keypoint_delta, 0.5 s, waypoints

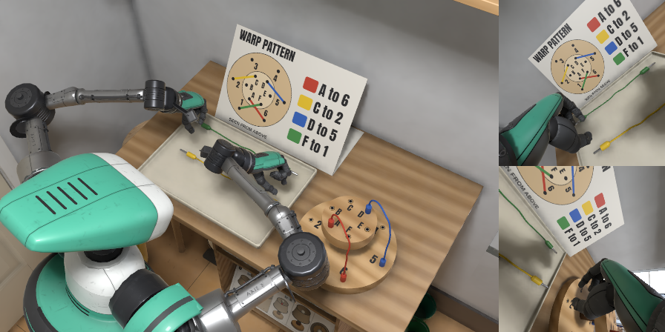R 17 1219 836, 39 88 -27, 66 -6 75, 11, tips 15 28 125, 16 65 126, 6 43 75, -10 40 66, -22 39 60. L -205 1208 1038, -2 100 -1, -62 -2 -79, 12, tips 16 -28 125, 15 -66 126, 6 -43 74, -10 -40 66, -22 -39 59. Base. Camera 1356, -4 80 59, 100 5 0

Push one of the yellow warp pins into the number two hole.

R463612547538469474528473471t501500500i500500500m500500500r500500501l500500500 L451552518474497527466495522t500500500i500500500m500500500r500500499l500500500 B500500500
